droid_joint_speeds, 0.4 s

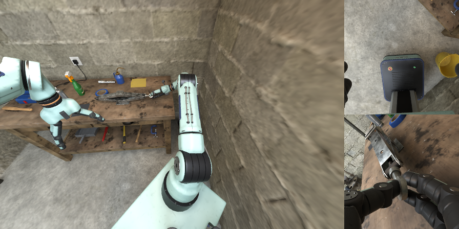R joints 42 54 -15 62 41 94 -17, 687 -557 58, 65 66 -39, 25 -66 -71, 0, tips 0 -10 175, 15 10 178, -15 12 180. L joints -39 31 -7 85 -40 89 102, 532 -15 270, 0 0 -100, 0 -100 0, 152, tips 0 92 177, 15 -91 178, -15 -91 178. Torso joints 522. Camera 21 -59 725, 43 -50 -75, -76 -65 0

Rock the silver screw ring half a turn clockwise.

[-0.06, 0.00, -0.13, 0.03, 0.08, 0.06, 0.64, 1.00, 0.000, 0.000, 0.000, 0.000, 0.000, 0.000, 0.000, 0.000, 0.000, 0.00, 0.00, 0.00, 0.00, 0.00, 0.00, 0.00, 0.00, 0.000, 0.000, 0.000, 0.000, 0.000, 0.000, 0.000, 0.000, 0.000, 0.000]
